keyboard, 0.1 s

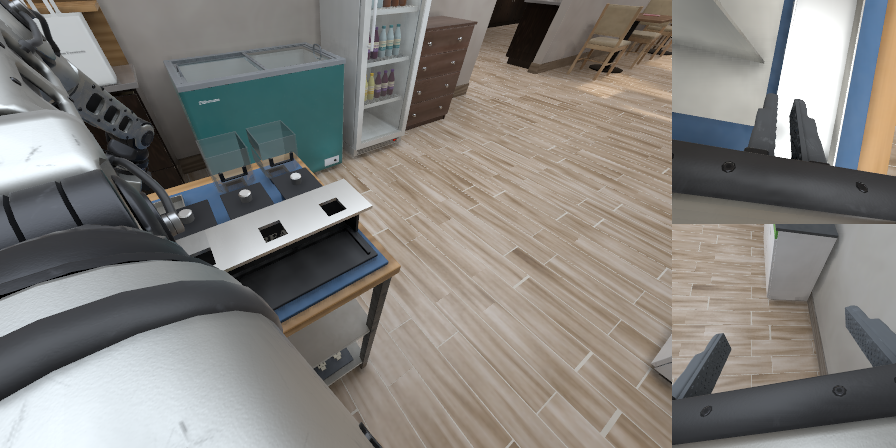R 516 50 -67, 80 53 29, 52 -36 -77, 110. L -512 420 446, -46 85 -26, -51 -2 86, 13. Base. Head 45 46. Camera 511, 0 72 70, 100 0 0

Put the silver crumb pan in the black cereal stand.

L> a1 f3 s2
